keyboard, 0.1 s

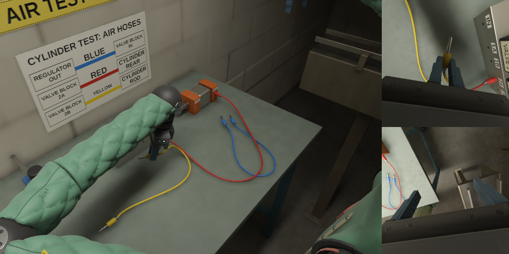R 430 408 1227, -1 100 0, 75 1 66, 110. L -121 678 655, -25 96 -7, -24 1 97, 14. Camera 783, 0 65 76, 100 0 0

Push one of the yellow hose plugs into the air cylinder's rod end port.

L> d17 f1 w19 e4 x14
